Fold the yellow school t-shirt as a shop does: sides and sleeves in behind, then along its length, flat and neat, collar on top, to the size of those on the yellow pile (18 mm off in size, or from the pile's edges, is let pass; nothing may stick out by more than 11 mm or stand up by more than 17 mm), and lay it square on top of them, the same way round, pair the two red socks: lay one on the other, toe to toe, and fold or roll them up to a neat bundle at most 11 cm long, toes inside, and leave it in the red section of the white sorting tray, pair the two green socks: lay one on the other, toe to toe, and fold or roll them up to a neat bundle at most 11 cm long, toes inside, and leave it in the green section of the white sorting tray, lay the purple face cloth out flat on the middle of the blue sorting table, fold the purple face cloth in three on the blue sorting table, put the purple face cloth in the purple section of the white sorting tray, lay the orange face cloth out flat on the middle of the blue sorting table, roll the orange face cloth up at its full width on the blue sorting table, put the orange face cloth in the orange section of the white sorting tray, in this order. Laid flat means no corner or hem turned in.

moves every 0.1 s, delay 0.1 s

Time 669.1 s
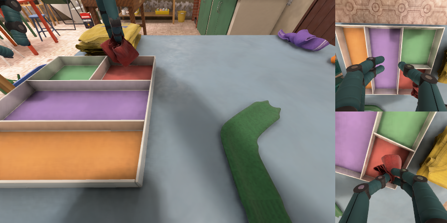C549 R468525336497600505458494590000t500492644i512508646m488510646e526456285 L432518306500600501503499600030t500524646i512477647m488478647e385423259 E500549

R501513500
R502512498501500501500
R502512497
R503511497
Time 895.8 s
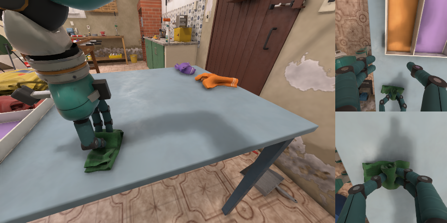C534 R463549298498599511478489597021t500480645i512518647m488518647e534465302 L413528277500600500471500596069t500544645i512457647m488457647e381431222 E483534

R501499497493500499500t500496500i500505500m500505500
R500498496493500499500m500503500
R500498496495500499500
R500498496
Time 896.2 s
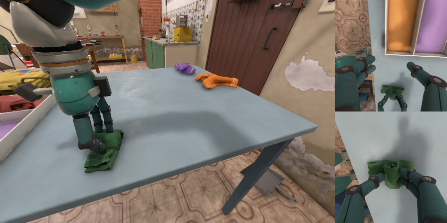C534 R463548296499600501478499598030t500476645i512523647m488523647e534466302 L413528277500600500471500596069t500544645i512457647m488457647e381431222 E483534

R500496497
R501493497
R501490498
R501486501
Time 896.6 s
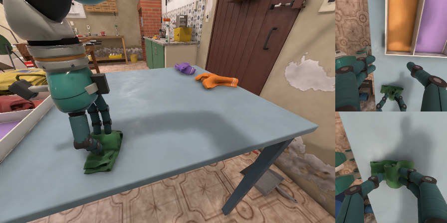C534 R464546295500600500478500598031t500476645i512524647m488524647e535464302 L413528277500600500471500596069t500544645i512457647m488457647e381431222 E483534

R500481506
R499480510
R499487507
hold
